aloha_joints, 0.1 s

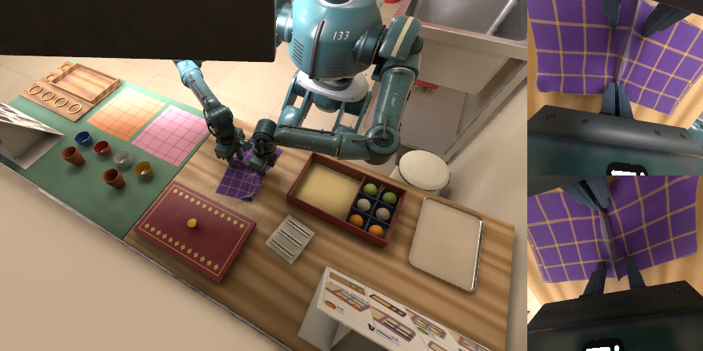R joints 76 38 -86 99 82 -82 -33, 458 -124 16, -1 12 -99, 100 7 0, 34. L joints 76 13 -87 88 77 -83 -11, 450 -28 15, 2 -11 -99, -100 -7 -1, 4. Torso joints 303. Base. Camera 860 268 785, -44 -31 -85, -51 86 -5
[1.335, 0.231, -1.515, 1.542, 1.351, -1.450, -0.196, 0.03, 1.332, 0.657, -1.495, 1.736, 1.440, -1.436, -0.574, 0.31, 0.303, 0.000, 0.000, 0.000]

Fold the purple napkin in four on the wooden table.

[1.333, 0.230, -1.516, 1.541, 1.351, -1.449, -0.197, 0.05, 1.332, 0.657, -1.494, 1.736, 1.440, -1.437, -0.574, 0.45, 0.303, 0.000, 0.000, 0.000]
